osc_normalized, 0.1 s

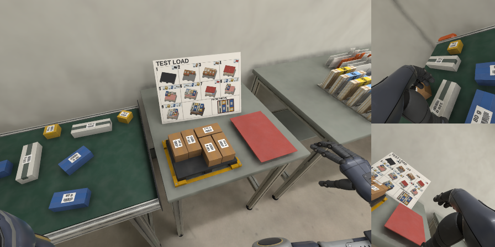R 433 -363 168, 64 31 -71, 64 30 71, 96, tips 15 -12 123, 21 106 124, 4 106 125, -13 107 122, -28 104 102. L 199 831 110, 5 17 -98, -33 -93 -18, 76, tips 15 -1 124, 21 -92 125, 4 -93 125, -13 -93 122, -28 -93 108. Base. Camera 116 2 642, 68 9 -73, 12 -99 -1

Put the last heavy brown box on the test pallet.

[-0.005, 0.009, 0.006, 0.000, 0.000, 0.000, -1.00, 0.000, 0.000, 0.000, 0.000, 0.000, 0.000, 0.000, 0.000, 0.000, 0.000, 0.000, 0.000, 0.000, 0.000, 0.000, -0.005, 0.008, -0.006, 0.000, 0.000, 0.000, -0.59, 0.000, 0.000, 0.000, 0.000, 0.000, 0.000, 0.000, 0.000, 0.000, 0.000, 0.000, 0.000, 0.000, 0.000, 0.000, -0.067, 0.137, 0.000]
